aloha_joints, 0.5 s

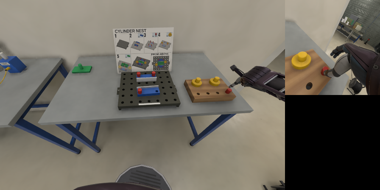R joints 97 56 -112 77 -132 53 -80, 642 -406 113, 34 6 -94, 60 -78 17, 50, tips 13 8 105, 20 71 105, 5 71 105, -8 34 55, -18 33 50. Torso joints 649. Base. Camera 127 12 517, 63 13 -76, 20 -98 0
[1.693, 0.974, -1.952, 1.339, -2.312, 0.918, -1.402, 0.62, 0.013, 0.008, 0.105, 0.020, 0.071, 0.105, 0.005, 0.071, 0.105, -0.008, 0.034, 0.055, -0.018, 0.033, 0.050, 0.649, 0.000, 0.000, 0.000]

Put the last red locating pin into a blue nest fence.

[1.673, 0.970, -1.954, 1.332, -2.330, 0.905, -1.384, 0.60, 0.013, 0.010, 0.105, 0.020, 0.068, 0.105, 0.005, 0.068, 0.105, -0.008, 0.034, 0.054, -0.018, 0.033, 0.050, 0.650, 0.000, 0.000, 0.000]
